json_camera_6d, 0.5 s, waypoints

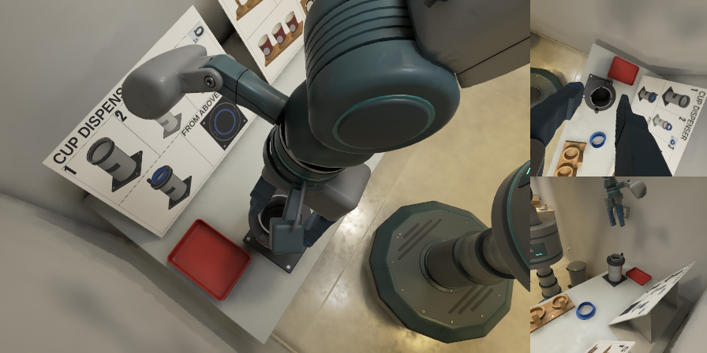R -1 36 403, -25 39 89, -85 -53 0, 54. Base. Camera 755, -7 -35 -93
{"arm": {"position": [-0.001, 0.036, 0.403], "rotation": [-0.472, 0.752, -0.459, -0.847, -0.532, -0.001], "gripper": 0.054}, "base": [0.000, 0.000, 0.000]}

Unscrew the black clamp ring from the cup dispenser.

{"arm": {"position": [-0.009, 0.048, 0.397], "rotation": [-0.518, 0.721, -0.460, -0.812, -0.583, 0.000], "gripper": 0.054}, "base": [0.000, 0.000, 0.000]}
